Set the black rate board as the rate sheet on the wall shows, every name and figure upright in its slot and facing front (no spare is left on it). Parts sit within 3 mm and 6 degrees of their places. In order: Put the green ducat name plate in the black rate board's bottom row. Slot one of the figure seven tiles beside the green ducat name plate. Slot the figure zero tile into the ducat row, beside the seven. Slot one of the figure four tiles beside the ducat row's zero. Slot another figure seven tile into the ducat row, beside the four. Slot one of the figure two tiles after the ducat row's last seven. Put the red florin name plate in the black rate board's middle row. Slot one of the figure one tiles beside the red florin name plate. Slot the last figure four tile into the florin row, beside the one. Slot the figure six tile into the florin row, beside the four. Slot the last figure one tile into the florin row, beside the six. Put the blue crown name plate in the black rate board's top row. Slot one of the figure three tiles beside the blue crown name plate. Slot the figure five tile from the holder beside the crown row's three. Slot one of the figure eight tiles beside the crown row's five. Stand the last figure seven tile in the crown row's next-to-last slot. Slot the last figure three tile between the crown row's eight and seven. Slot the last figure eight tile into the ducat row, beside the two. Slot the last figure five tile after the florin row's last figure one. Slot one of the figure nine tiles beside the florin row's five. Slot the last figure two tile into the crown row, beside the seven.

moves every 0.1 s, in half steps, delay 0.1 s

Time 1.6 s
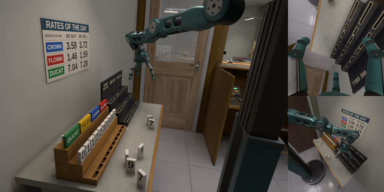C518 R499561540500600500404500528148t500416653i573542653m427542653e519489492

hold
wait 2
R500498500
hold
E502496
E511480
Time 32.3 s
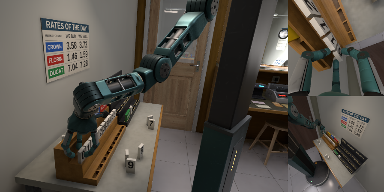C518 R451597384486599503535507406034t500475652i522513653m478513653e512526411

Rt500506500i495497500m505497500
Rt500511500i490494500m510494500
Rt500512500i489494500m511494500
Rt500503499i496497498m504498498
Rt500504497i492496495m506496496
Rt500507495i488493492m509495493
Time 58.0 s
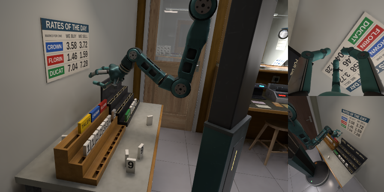C518 R441555476405529510471405493034t500475652i522513652m478513652e547553458

R528530426562434468500
R527532425562434468500
R527532422563436467500
R529532421563436467500
R526534420564436464500
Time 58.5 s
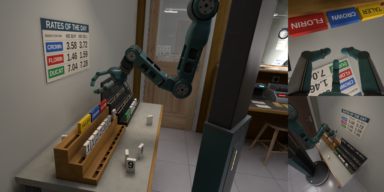C518 R449563456421559481471438427034t500475652i522513652m478513652e547553455

R524536422562438463500
R520536420563440460500
R516538421563444457500
R515542419562448453500
R513548420558452451500
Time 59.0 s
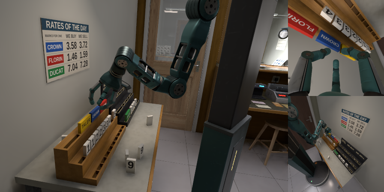C518 R456574435458590491508494400034t500475652i522513652m478513652e537551448

R508556430549462456500
R503560449538474464500
R499562473524486476500
R498560491511496488500
R500550503502500496500
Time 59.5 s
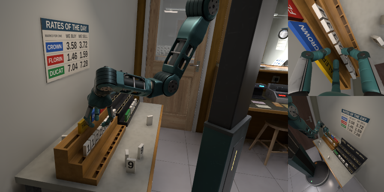C518 R458589423488597519536522409034t500475652i522513652m478513652e525545433

R502538506
R504522505
R501508502
hold
hold
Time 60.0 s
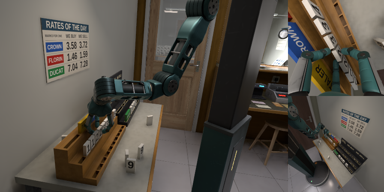C518 R458596423489598519536522409034t500475652i522513652m478513652e525544434

Rt500503500i498499500m502499500
Rt500508500i494496500m507496500
Rt500512500i490494500m510494500
Rt500510500i490494500m510494500
Rt500503498i496498498m504498498
Rt500504497i493496495m506497496
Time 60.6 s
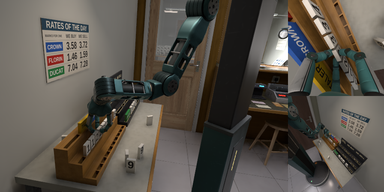C518 R458596423489598519535522409017t500485653i516509653m486508653e525544434

R500500500t500507496i489494493m509495494
R498490501t500506497i490494495
R498478501t500506497i489494495m508495496
R498468501
R498460501501500502500
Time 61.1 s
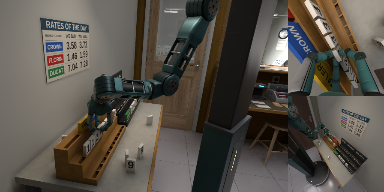C518 R458594423489598519536522409013t500487651i515509652m489506651e525544434

R497440502501496504500
R493418508501492507500
R490400529503490513500
R487392554504490517500
R491398582506490521500
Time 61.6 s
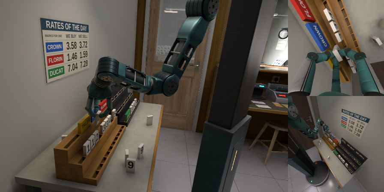C518 R456576426483597519538524411011t500488650i516509652m490506650e525545434

R494412602509492521500
R491430617509494518500
R489442627507498515500
R490456638503500513500
R497466646502502512500
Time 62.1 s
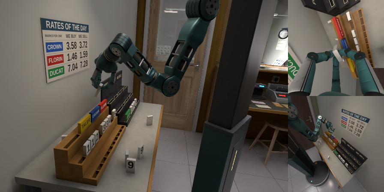C518 R453554452466591522539535415011t500488650i516509652m490506650e528548444

R505474647503504510500
R511476642505506509500
R516480636505506506500
R521486635505508503500
R528494637503508500500
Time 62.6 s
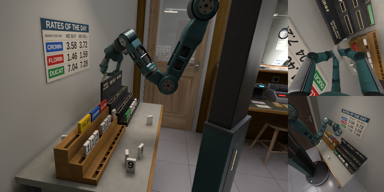C518 R454547490459588525533540415011t500488650i516509652m490506650e531549457

R537504639499508496500
R547516632498506491500
R555524623497506490500
R557538616497506487500
R558554615497506484500
